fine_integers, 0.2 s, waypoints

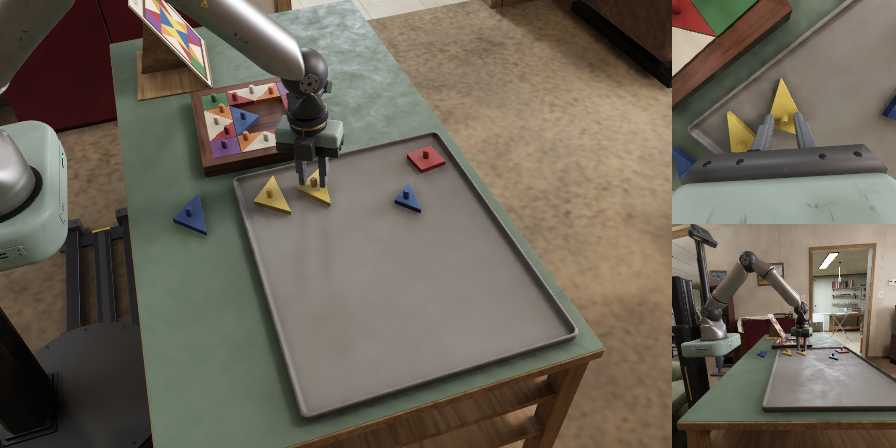R 581 -83 33, 0 0 -100, 87 -50 -1, 28. Base. Camera 394 -947 800, 18 68 -71, 95 -30 -5
58135,-8266,3307,-27158,-15704,46,2785,0,0,0

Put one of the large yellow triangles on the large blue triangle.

58124,-8247,3055,-27166,-15704,36,2785,1,-8,0
